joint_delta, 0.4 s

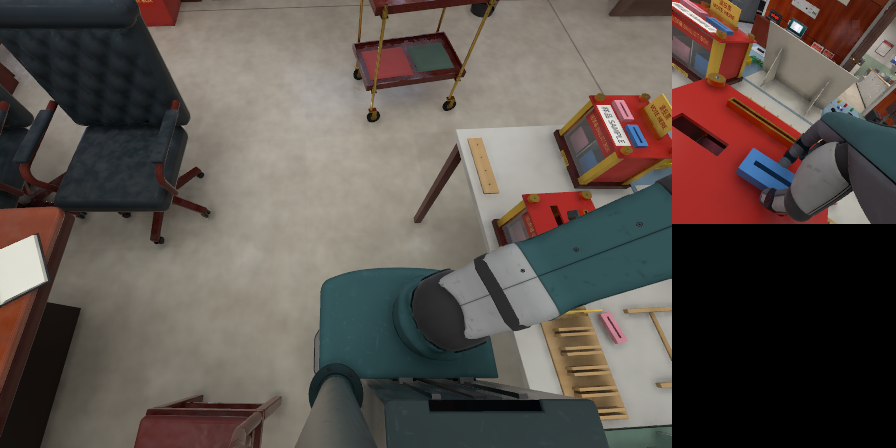R joints 71 34 131 -26 19, 239 -450 1005, 21 -3 -98, 7 -100 4, 15, tips 15 26 124, 15 68 125, 7 45 63. Torso joints 788. Base. Head 0 66. Camera -1 173 1716, 41 0 -91, 0 -100 0

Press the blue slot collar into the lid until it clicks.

R500507498496500485t501513497i502487496m500500500 B500500500
